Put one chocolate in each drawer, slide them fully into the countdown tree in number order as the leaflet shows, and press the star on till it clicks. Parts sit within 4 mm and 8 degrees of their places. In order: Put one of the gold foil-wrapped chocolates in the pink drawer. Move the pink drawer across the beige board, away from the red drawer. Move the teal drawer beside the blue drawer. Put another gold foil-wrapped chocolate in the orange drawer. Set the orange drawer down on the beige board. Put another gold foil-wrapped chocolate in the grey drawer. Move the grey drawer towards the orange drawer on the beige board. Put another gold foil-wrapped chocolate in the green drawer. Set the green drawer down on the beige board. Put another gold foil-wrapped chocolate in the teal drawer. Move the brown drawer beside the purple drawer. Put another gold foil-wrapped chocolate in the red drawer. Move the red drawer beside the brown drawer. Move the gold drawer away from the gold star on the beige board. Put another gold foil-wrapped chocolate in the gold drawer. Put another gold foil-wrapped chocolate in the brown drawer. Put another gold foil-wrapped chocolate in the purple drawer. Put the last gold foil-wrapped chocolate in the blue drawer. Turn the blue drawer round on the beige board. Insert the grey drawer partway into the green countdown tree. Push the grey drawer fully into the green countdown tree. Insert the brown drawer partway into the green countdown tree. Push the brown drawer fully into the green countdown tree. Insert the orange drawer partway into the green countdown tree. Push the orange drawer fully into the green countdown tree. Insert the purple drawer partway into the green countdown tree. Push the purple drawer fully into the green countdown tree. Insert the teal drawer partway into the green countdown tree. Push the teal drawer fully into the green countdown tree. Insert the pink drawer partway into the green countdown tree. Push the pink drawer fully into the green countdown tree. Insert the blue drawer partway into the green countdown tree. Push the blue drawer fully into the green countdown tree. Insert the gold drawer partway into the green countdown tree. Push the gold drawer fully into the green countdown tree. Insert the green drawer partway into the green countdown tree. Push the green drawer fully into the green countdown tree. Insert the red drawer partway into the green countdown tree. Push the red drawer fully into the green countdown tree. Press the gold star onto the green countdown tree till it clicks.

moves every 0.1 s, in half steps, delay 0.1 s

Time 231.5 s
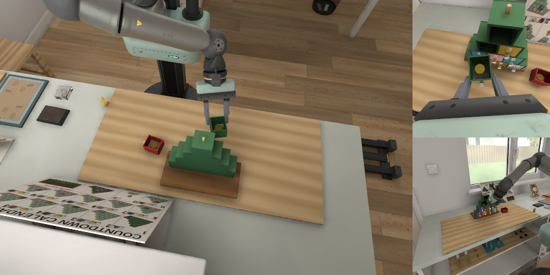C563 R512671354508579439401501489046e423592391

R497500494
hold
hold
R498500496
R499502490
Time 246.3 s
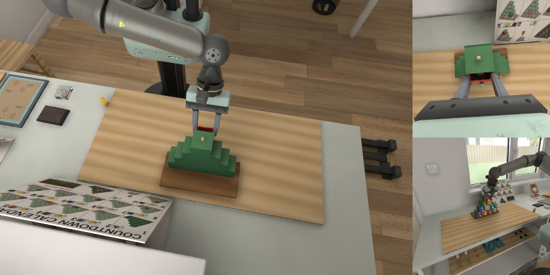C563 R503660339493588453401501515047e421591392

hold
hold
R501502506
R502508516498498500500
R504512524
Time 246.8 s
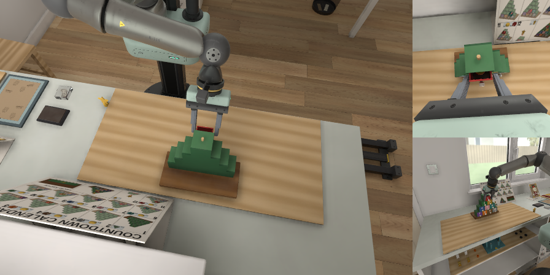C563 R503660340494588453401501515055e421591392

R502512524e498504498
R502508518
R501504508
hold
hold
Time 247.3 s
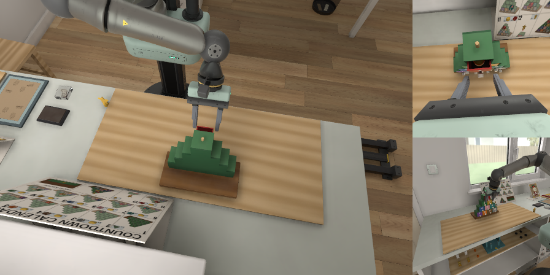C563 R504662345494588452401501514055e421591392

R500500500500500500460
R500500500500500500460
R500500500500500500463
hold
R500500498
R499500494
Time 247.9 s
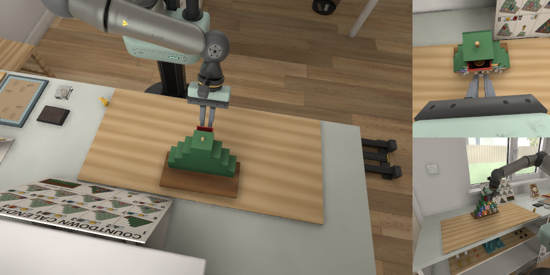C563 R504662345494588452401501514012e421591392

R499500490
R497500486
R497500486
R497500488
R499500490
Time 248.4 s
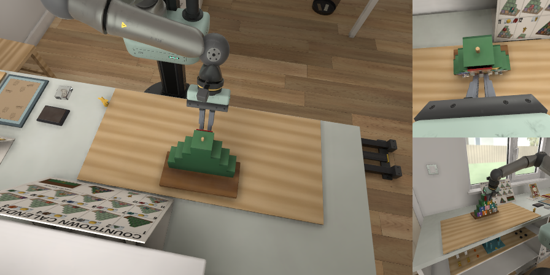C563 R503662342494588452401501514012e421591392

R499498492
R499500494
R500500496
hold
hold
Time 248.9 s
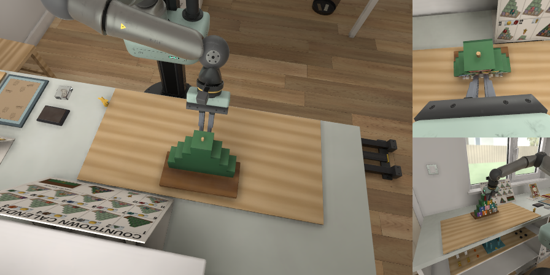C563 R503662340494588452401501514012e421592392

R500500500
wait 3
R500500500500500500510
hold
hold
R500496504
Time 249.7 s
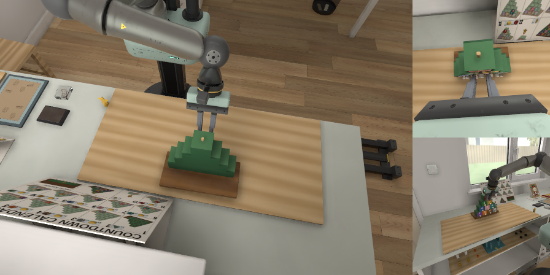C563 R503662340494588452401501514022e421592392

R501490512
R502482520
R504478522
R503482514
R499494506
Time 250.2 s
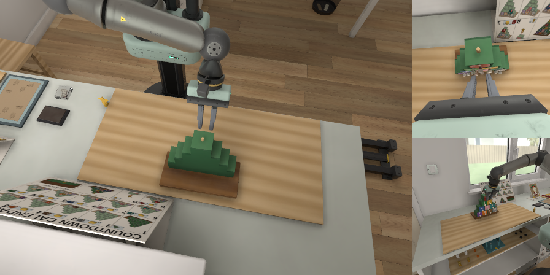C563 R504659344494588452401501514022e421589394

hold
hold
R480504516502494500505
R457510532504486500500e444504519
R432518540508476499497e411516529
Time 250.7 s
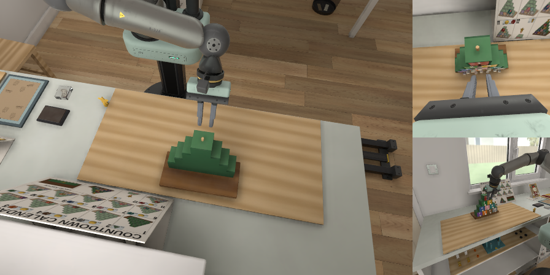C563 R501658347495588453401501511027e415588396

R416528540512468499500e391524544
R406532541514462501500e384534553
R404534541516458502500e386544559
R402534541516454504500e393548566
R401534543516452506500e403550571
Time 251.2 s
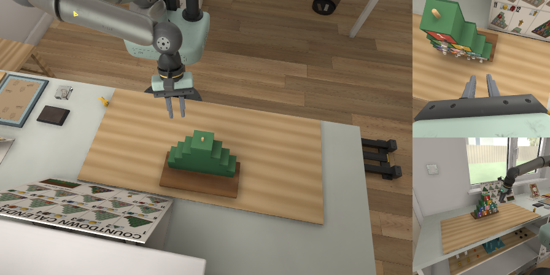C563 R477667359509593465403501477024e384598412

R401532545515450508500e414550574
R401530547517448508500e424548577
R401528549515448510500e440542575
R403526549513450511500e449536573
R401526551513450513500e457530574
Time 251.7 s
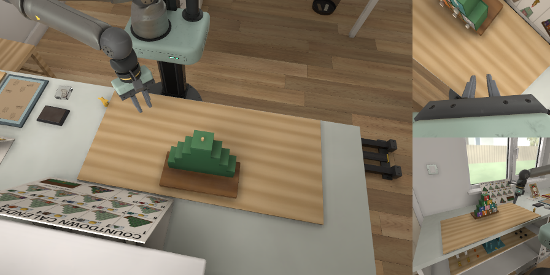C563 R452674371515597483422501437024e366609429

R398526552513452515500e462524577
R398526552509454515500e468520581
R401526551507458513500e474516582
R407526547507464513500e478516578
R416526542505470513500e485512571
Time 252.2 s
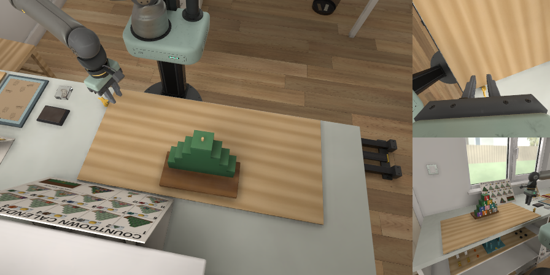C563 R421682387507600498460501408024e355617456

R439524530503480508500e491510553
R460522518502488504500e495512534
R481514508
R494504503500498502500
hold
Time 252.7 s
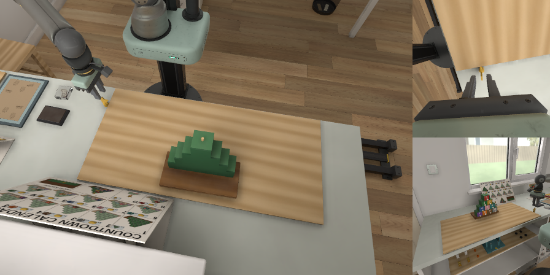C563 R409688394502600500473501404024e353620465

hold
R502492498500498500500
R502486496500496500500
R500496498500496500500
R500510500
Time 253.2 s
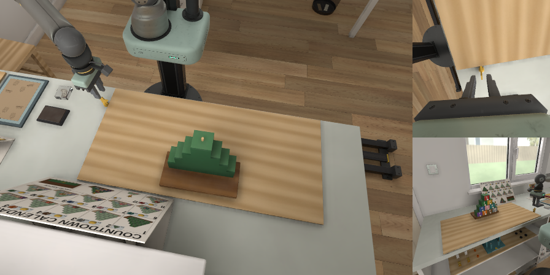C563 R409686393502600500475501403024e354618465

R500510500500498500500
hold
hold
R500518500
R502534500
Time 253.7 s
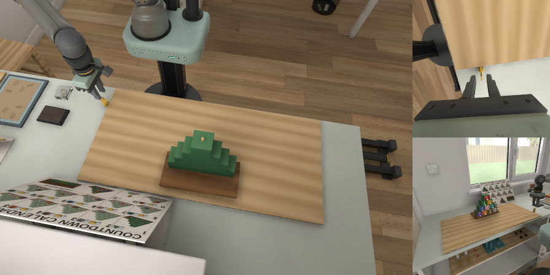C563 R409688393501600500477500403024e353620464

R502538500e497524494
R500534502e496526498
R500526500
R500516500
R500508500
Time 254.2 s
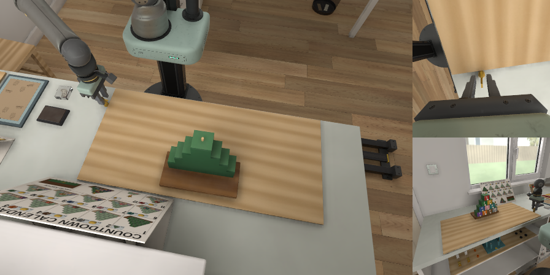C563 R409697393502600500477501403024e353624463

hold
hold
hold
R500500500500500500476
hold
hold
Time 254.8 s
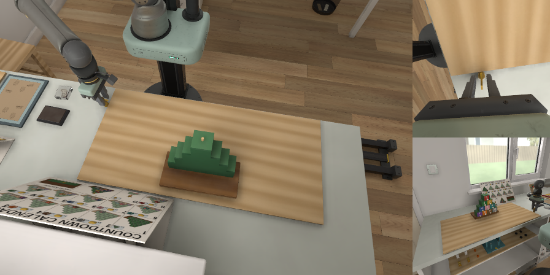C563 R409698394502600500477501403016e353625463

hold
R509488493
R526468482
R547450468e514474441
R569438454e522468418
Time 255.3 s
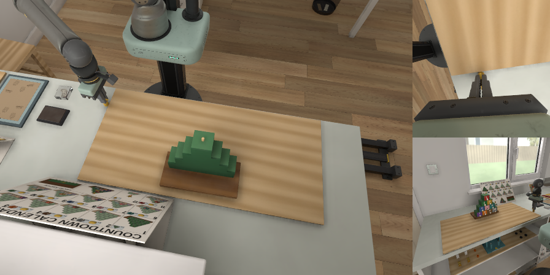C563 R411694392501600500476501403003e353622460

R577436447e532464403
R584438446e538464401
R584442446e546466404
R584442446500498500500e551466409
R586442446e557466413
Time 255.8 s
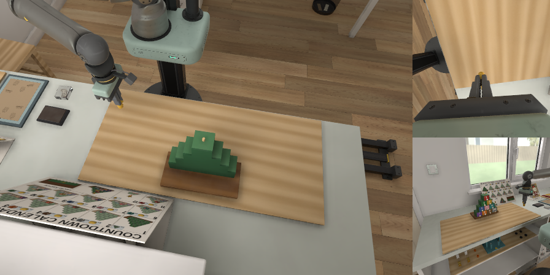C563 R433677378501600500477501403003e362613435

R586442446500498500500e562468416
R584444444500496500500e566470422
R584446442e571472427
R586448442498496500500e577474431
R586446442e580474437
